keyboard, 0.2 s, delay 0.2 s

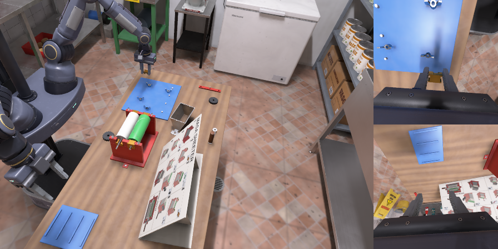R -319 657 340, 40 91 -12, 27 0 96, 61. L -167 848 1174, 0 100 0, -97 0 23, 31. Base. Camera 933, 6 73 68, 100 -8 0

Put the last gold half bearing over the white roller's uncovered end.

L> d1 r8 s28 x6
